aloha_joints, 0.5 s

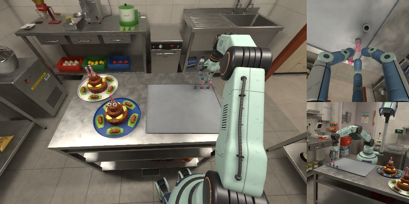R joints 35 47 56 6 70 -14, 522 -368 952, 0 0 -100, 92 -38 0, 18, tips 0 -17 146, 15 8 147, -15 9 147. Torso joints 255. Base. Head -20 52. Camera 45 185 1497, 59 -21 -78, -34 -94 0
[0.608, 0.817, 0.978, 0.096, 1.219, -0.245, 0.13, 0.000, -0.017, 0.146, 0.015, 0.008, 0.147, -0.015, 0.009, 0.147, 0.255, 0.000, 0.000, 0.000, -0.342, 0.899]

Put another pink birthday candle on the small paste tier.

[0.599, 0.840, 1.011, 0.097, 1.163, -0.242, 0.16, 0.000, -0.020, 0.146, 0.017, 0.010, 0.147, -0.017, 0.009, 0.147, 0.255, 0.000, 0.000, 0.000, -0.342, 0.899]
